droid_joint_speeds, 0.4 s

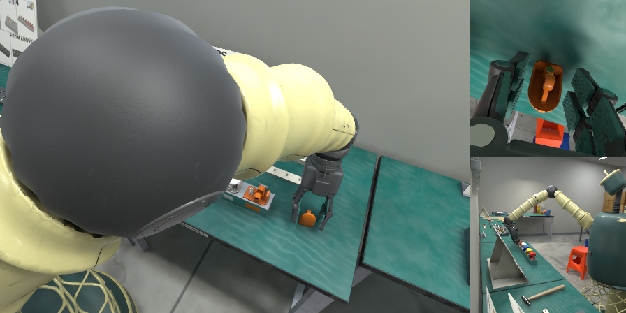R joints 135 28 4 86 -39 -71 -19, 735 -504 37, -33 -17 -93, 43 -90 1, 52. Torso joints 465. Base. Camera 377 -571 637, 48 42 -77, 67 -74 1

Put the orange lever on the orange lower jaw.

[0.53, 0.52, -0.15, 0.58, -0.21, 1.06, 0.03, 0.54, 0.000, 0.000, 0.000, 0.000]
